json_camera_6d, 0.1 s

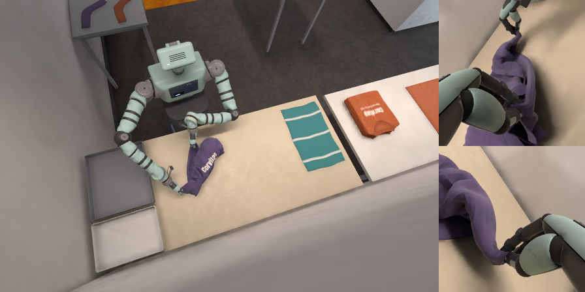R -254 293 1362, 16 49 86, 72 54 -45, 0, tips 10 43 100, 19 46 105, 3 44 103. L -175 -12 1402, -3 34 94, -10 -94 34, 0, tips 12 -38 101, 18 -47 105, 3 -47 104. Base. Camera 1430, 3 -34 -94
{"right": {"position": [-0.254, 0.293, 1.362], "rotation": [0.679, -0.686, 0.263, 0.716, 0.537, -0.446], "gripper": 0.000, "thumb": [0.010, 0.043, 0.100], "index": [0.019, 0.046, 0.105], "middle": [0.003, 0.044, 0.103]}, "left": {"position": [-0.175, -0.012, 1.402], "rotation": [-0.995, 0.081, -0.058, -0.096, -0.935, 0.341], "gripper": 0.000, "thumb": [0.012, -0.038, 0.101], "index": [0.018, -0.047, 0.105], "middle": [0.003, -0.047, 0.104]}, "base": [0.000, 0.000, 0.000]}

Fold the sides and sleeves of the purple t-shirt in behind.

{"right": {"position": [-0.254, 0.292, 1.359], "rotation": [0.679, -0.685, 0.264, 0.716, 0.538, -0.445], "gripper": 0.000, "thumb": [0.016, 0.065, 0.087], "index": [0.016, 0.025, 0.093], "middle": [0.004, 0.036, 0.099]}, "left": {"position": [-0.176, -0.012, 1.400], "rotation": [-0.995, 0.081, -0.058, -0.096, -0.935, 0.341], "gripper": 0.000, "thumb": [0.017, -0.063, 0.087], "index": [0.016, -0.026, 0.093], "middle": [0.004, -0.037, 0.099]}, "base": [0.000, 0.000, 0.000]}
